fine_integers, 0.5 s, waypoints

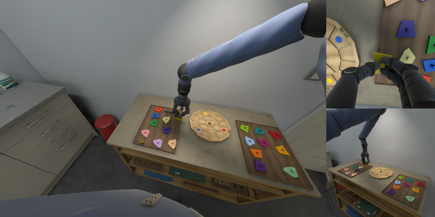R 697 103 89, 0 -1 -100, -15 99 -1, 0, tips 0 -12 175, 15 10 177, -15 9 177. Base. Camera 133 27 704, 66 25 -70, 35 -94 0
69723,10255,8869,-2421,31282,-116,0,0,-1150,17549,1517,961,17726,-1517,945,17719,0,0,0

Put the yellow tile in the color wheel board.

75316,3250,9378,-11749,29157,-42,48,0,-869,17465,1517,749,17631,-1517,739,17631,-2,-3,0
